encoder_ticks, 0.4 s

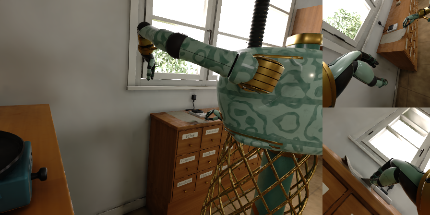R joints 110 131 -4 82 -104 83 -3, 147 -467 789, 75 -39 -53, 47 -24 85, 0, tips 12 32 105, 16 40 105, 5 40 106. L joints 105 -7 101 40 114 77 145, 431 -103 1035, 0 1 -100, -9 100 1, 46, tips 13 -9 105, 17 -69 105, 3 -69 105. Torso joints 645. Camera 217 682 1088, 19 -96 -22, -98 -21 7
3295,3541,2001,2986,860,2998,2017,0,12,32,105,16,40,105,5,40,106,3248,1965,3202,2506,3344,2926,3703,46,13,-9,105,17,-69,105,3,-69,105,645

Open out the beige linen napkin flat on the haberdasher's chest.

3295,3541,2001,2986,860,2998,2017,0,14,52,98,16,28,99,4,34,102,3248,1966,3202,2506,3344,2926,3703,46,13,-10,105,17,-68,105,3,-69,106,645
